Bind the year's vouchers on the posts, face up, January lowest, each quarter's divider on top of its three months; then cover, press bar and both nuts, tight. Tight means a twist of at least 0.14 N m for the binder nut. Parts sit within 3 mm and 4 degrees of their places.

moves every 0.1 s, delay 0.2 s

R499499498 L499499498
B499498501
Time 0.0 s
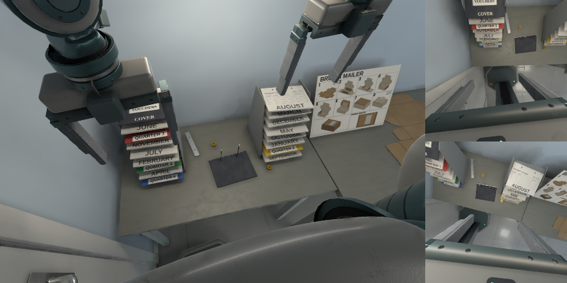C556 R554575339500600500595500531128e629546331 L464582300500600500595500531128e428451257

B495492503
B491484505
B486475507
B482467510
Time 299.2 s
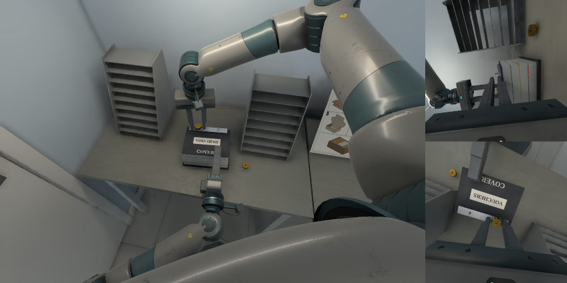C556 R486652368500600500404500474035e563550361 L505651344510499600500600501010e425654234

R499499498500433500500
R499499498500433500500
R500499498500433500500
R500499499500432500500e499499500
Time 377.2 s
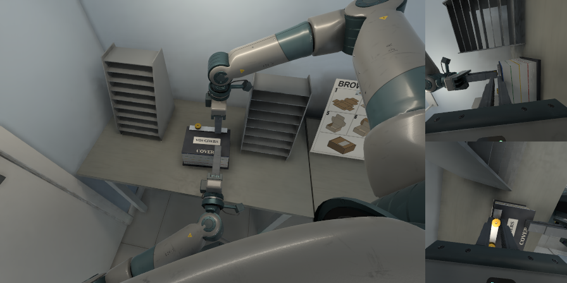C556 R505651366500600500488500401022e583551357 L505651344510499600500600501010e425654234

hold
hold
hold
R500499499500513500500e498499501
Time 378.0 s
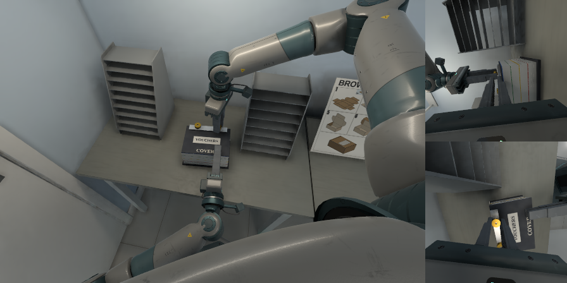C556 R505651366500600500453500412024e583551357 L505650344510499600500600501010e425655234

hold
hold
R500499499
hold
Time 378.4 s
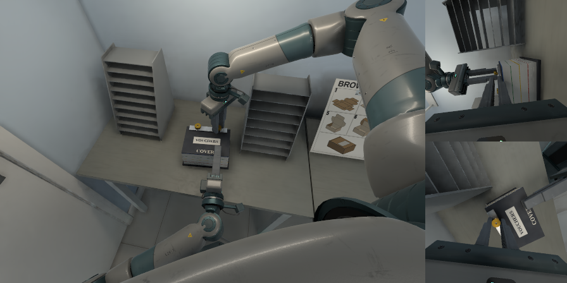C556 R505651366500600500431500428024e583552357 L505651344510499600500600501010e425654234

R500499499500502500500
R500499499500511500500
R500499499500521500500
R499499499500528500500
R499499500500529500500
R499499500500521500500
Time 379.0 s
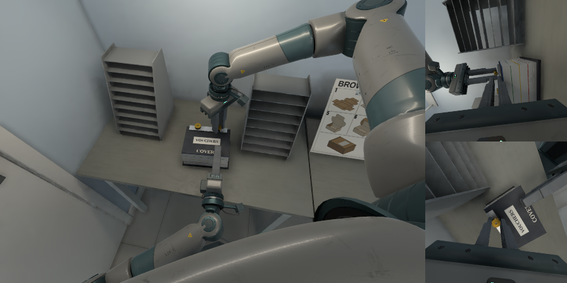C556 R505651366500600500423500436024e584552357 L505651344510499600500600501010e425654234

R500499499
hold
hold
hold
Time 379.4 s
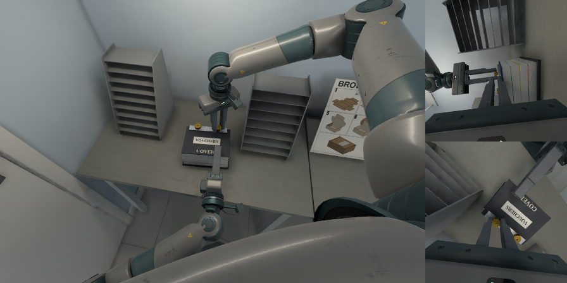C556 R505651366500600500410500457023e584553357 L505651344510499600500600501010e425654234

R500499499500512500500
R500499499500521500500
R500499499500520500500e498500501
Le499500500
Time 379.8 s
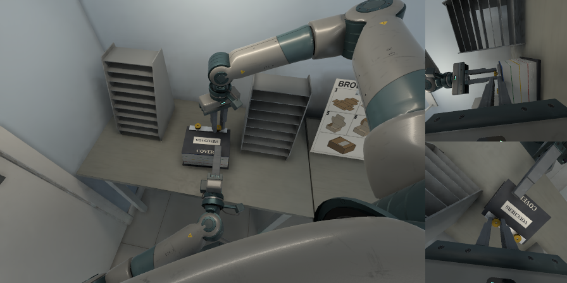C556 R505651366500600500408500460023e584553357 L505651344510499600500600501010e425654234

Re497499501
Le500494499
hold
hold
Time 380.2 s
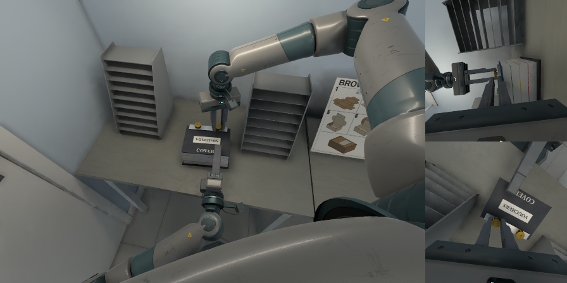C556 R505650366500600500403500476024e584552357 L505649344510499600500600501010e425655234

hold
R500499499500501500516
hold
hold
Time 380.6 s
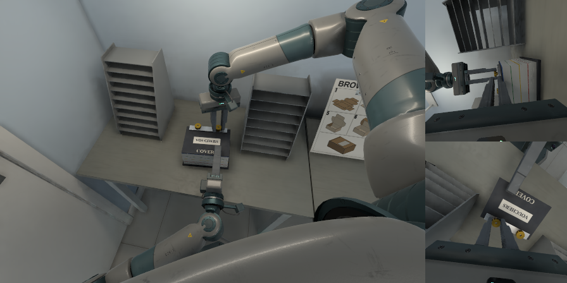C556 R505651366500600500403500476024e584552357 L505651344510499600500600501010e425654234

hold
hold
R499500499
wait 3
R499489499 L499499498
R499479499 L499495497499500500510
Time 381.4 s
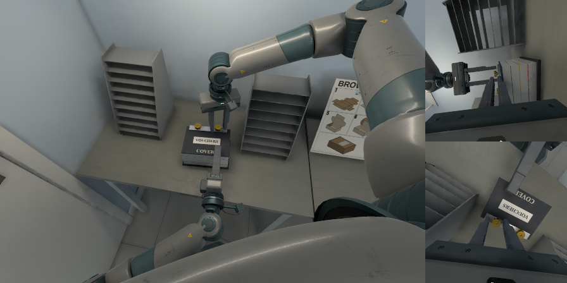C556 R505651366500600500403500477040e584552357 L505651344510499600500600501010e425654234

R499470499 L498491490
R498468497500500499515 L496488481499500500516
R493463492 L495486471
R488457487500500500515 L493486463499500500514
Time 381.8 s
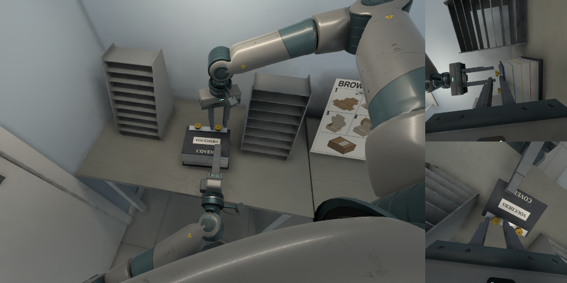C556 R505646366500600500403500477040e585549357 L504649343510500600500600500019e425654233

R483453482500500500500 L492483461e489500476
R482455482 L492483461500500500514
R487469486 L492483461
L493484464
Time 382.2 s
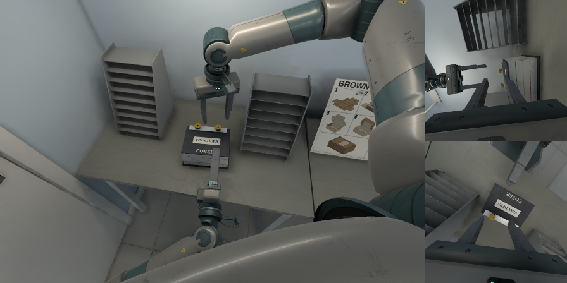C556 R502632363500600501403500477070e584542357 L503644332510501599500600499046e422655226

L494488474
R500499499
L499498496
hold
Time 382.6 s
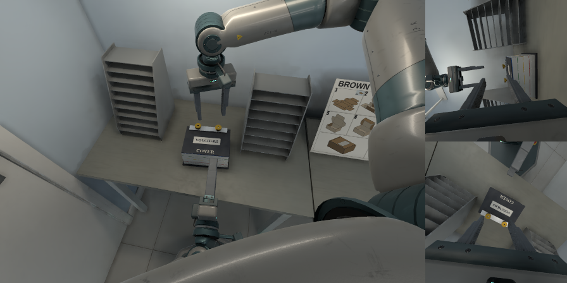C556 R499624360500600500403500477070e582538357 L500639321510501599500600499060e419655217

hold
hold
hold
hold
L499500499
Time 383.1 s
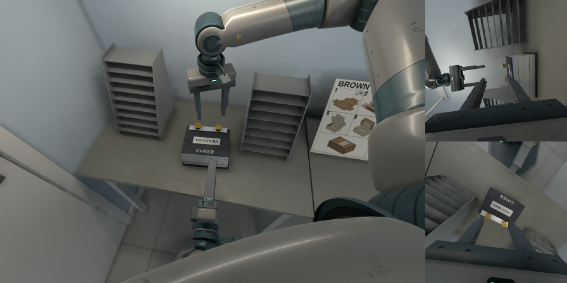C556 R499624360500600500403500477070e581538357 L500638320510500599500600499060e418655216

hold
hold
L499499498
hold
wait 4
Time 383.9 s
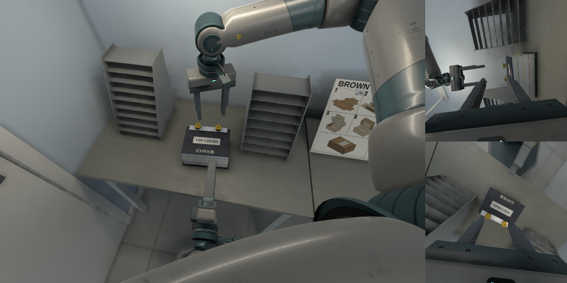C556 R499624360500600500403500477070e581538357 L500638319510500599500600500060e418655216

hold
hold
hold
hold
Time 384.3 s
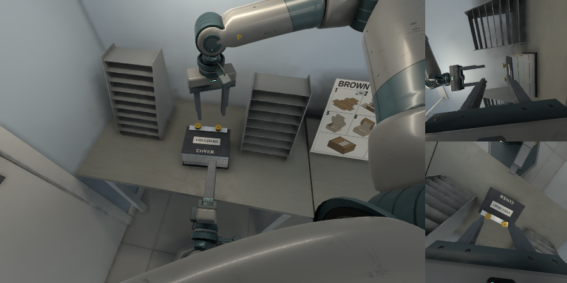C556 R499624360500600500403500477070e581538357 L500638319510500599500600500060e418655216

hold
hold
hold
hold
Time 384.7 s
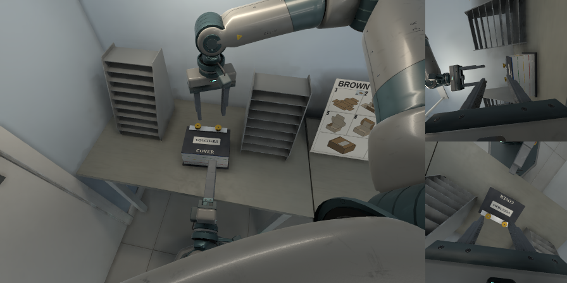C556 R499624360500600500403500477070e581538357 L500638319510500599500600500060e418655216

done
